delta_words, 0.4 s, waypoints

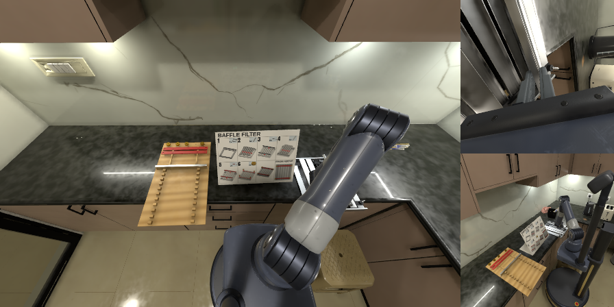R 557 715 328, 80 60 2, 60 -80 2, 11. Base. Head 0 52. Camera 787, 0 78 62, 100 0 0

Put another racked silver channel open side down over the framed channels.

R left 1 down 25 near 1 tipright 1 close 11 B500500500 E500500
